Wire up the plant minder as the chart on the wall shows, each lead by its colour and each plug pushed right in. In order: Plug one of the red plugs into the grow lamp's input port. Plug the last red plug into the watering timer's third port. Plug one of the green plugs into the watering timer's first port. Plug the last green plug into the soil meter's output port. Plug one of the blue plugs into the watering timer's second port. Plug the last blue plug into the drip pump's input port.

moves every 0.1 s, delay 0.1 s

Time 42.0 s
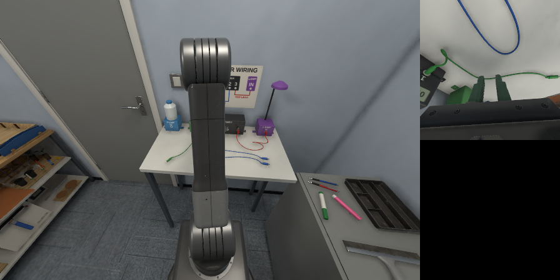C541 R490632415469593518453501412021e499516334 E501541

R476499481500470500500
R475499481500469500500
R474499481500469500500
R474499482500470500500
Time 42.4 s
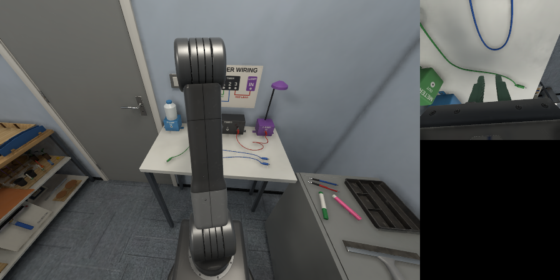C541 R479632407465594503496502400021e496516334 E501541

R474498482500470500500
R474499482500470500500
R474500483500470500500
R474501485500470500500
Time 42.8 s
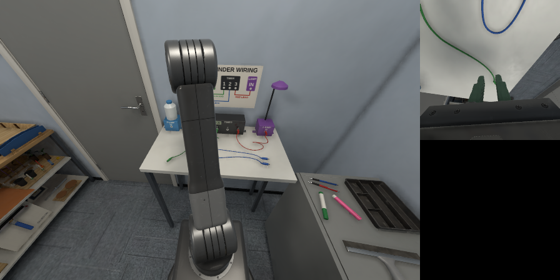C541 R468632400467594487540502408021e491517335 E501541

R473501486500470500500
R472505486499470500500
R472507487500471499500
R474509489500475500500
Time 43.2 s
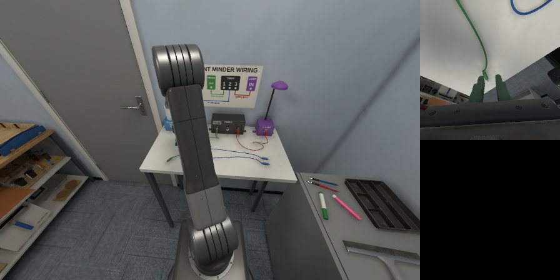C541 R456634394477594474576501435021e482520337 E501541

R476510491500479500500
R480510494500484500500
R485509496500489500500
R493505498500494500500
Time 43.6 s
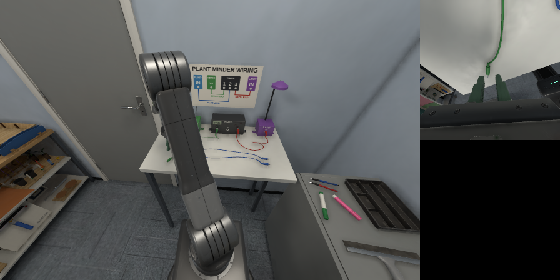C541 R448638392484594469590500455021e475524340 E501541

R498502499
hold
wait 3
R502499499
hold
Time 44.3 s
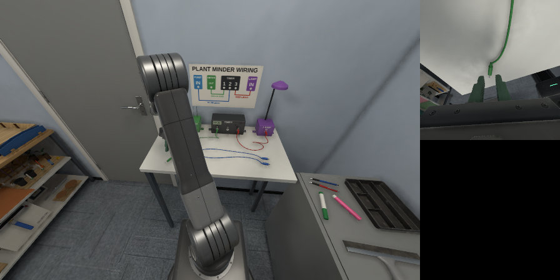C541 R447639392485594469590500457021e475524341 E501541

hold
R501499499
hold
R501500498500501500500
R498507494500506501500
R496515491499511501500
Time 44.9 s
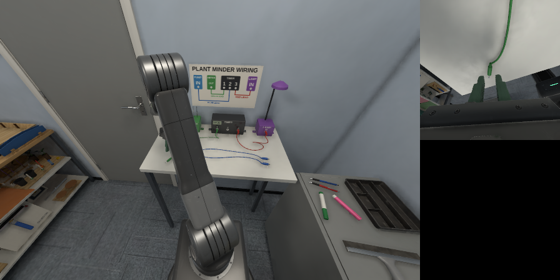C541 R447640391484594469589500454021e475524341 E501541

R496520491499511500500
R497521492500509500500
R497517495
R499512498500502500500
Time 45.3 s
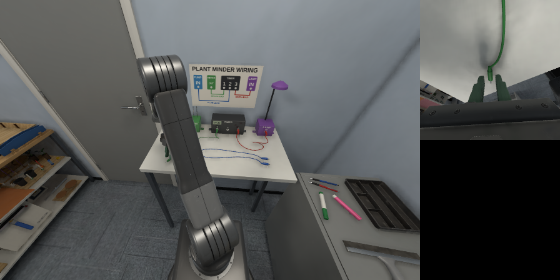C541 R445649388480593471582500443021e473526343 E501541

R500506499500501500500
hold
R501499499
hold
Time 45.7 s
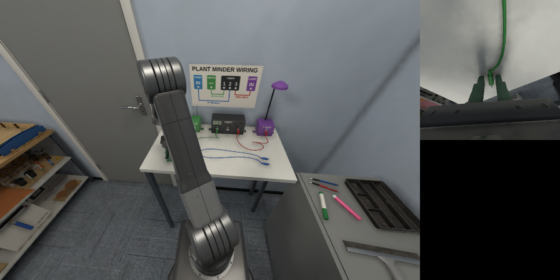C541 R445650388479593471582500442021e473527344 E501541

hold
R501501499
hold
R500501499
hold
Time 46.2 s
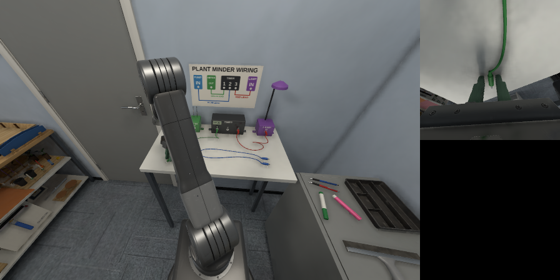C541 R445651388479593471582500442021e472527344 E501541

hold
R501499499500500501479
hold
hold
hold
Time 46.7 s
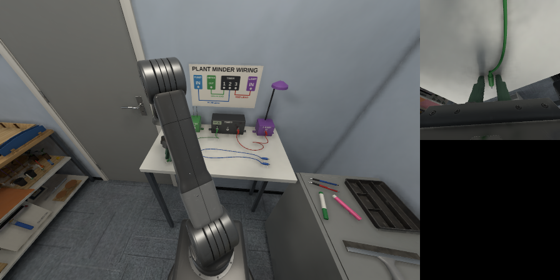C541 R445651388479593471582500442021e473527344 E501541

hold
hold
hold
hold
R502493501500507500500
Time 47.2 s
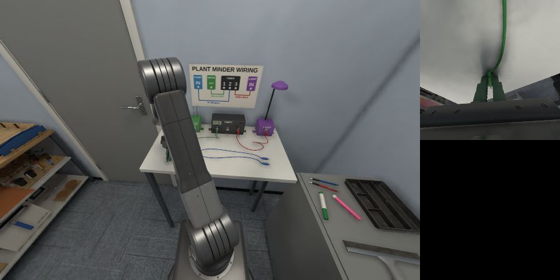C541 R445651388479593471582501442009e473527344 E501541

R504486504500514500500
R507484508500521500500
R510486511500527500500
R511489514500530500500
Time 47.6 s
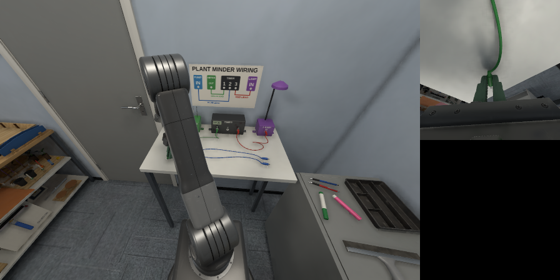C541 R447646391473593476566500425009e478524341 E501541

R512491516500531500500
R513494516500532500500
R513495516501532500500
R514496517501532500500
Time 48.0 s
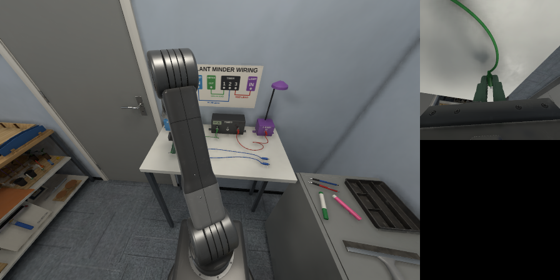C541 R452643398465593491524500403009e483521338 E501541

R515497517500532500500
R515498518500532500500
R514498518500532500500
R513499519500532500500
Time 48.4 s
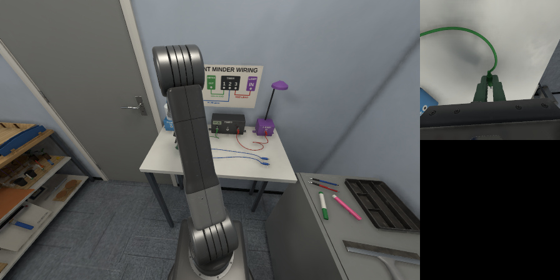C541 R458642406465593508477500403009e485519337 E501541

R512499519500532500500
R512499520500532500500
R513498520500532500500
R514498521500532500500
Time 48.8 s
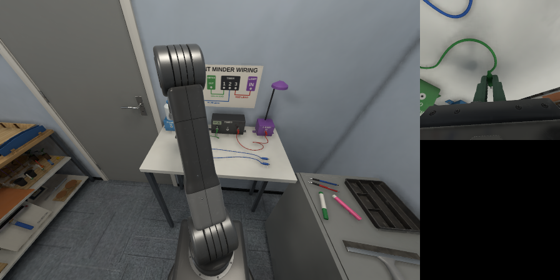C541 R463642415472593523435499424009e485520337 E501541

R514499521500532500500
R513500523501532500500
R513500525501532499500
R513500527500531500500
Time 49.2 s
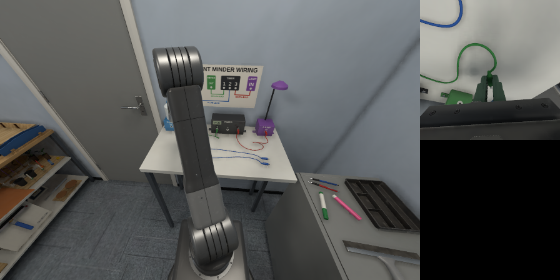C541 R469642425486593533408499462009e483522341 E501541

R513499528500529500500
R512499529500525500500
R510500528501520500500
R507501523501512500500
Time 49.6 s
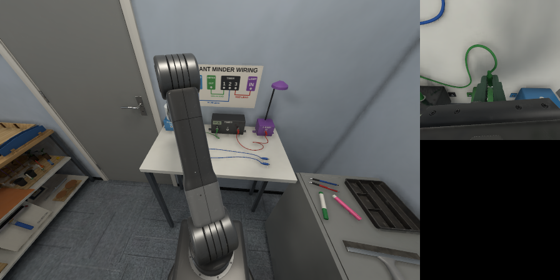C541 R474642437500594535400499501009e481527348 E501541

R503500517501506500500
R501499509
hold
hold
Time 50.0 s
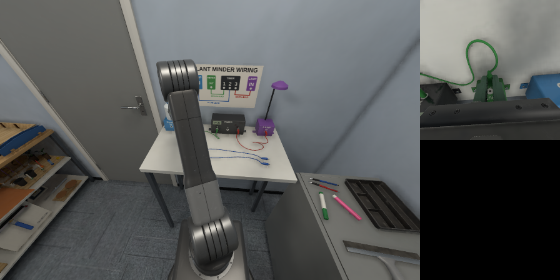C541 R475643444503593536400500509009e481530351 E501541

hold
hold
R502499501499500500500
R503499503
R503500504
